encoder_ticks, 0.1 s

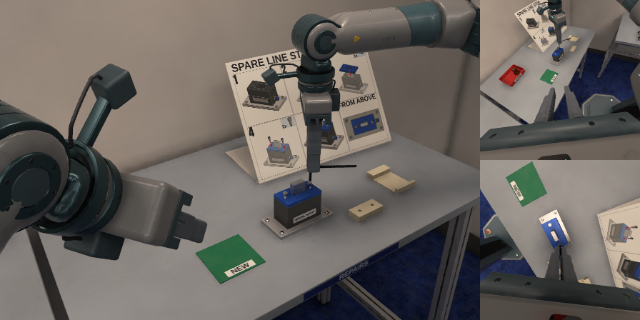R joints 115 57 -104 115 -75 91 19, 524 -324 124, -1 -1 -100, 60 -80 0, 4. L joints 87 52 -46 133 -70 77 13, 437 105 279, 18 -68 -71, -97 -26 0, 24. Torso joints 605. Base. Camera 122 359 586, 57 -65 -49, -77 -64 -5
3356,2702,862,3356,1192,3085,2262,4,3040,2638,1527,3566,1252,2921,2191,24,605,0,0,2048

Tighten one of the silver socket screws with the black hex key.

3332,2703,892,3351,1182,3100,1830,0,3039,2638,1527,3566,1252,2921,2191,24,605,0,0,2048
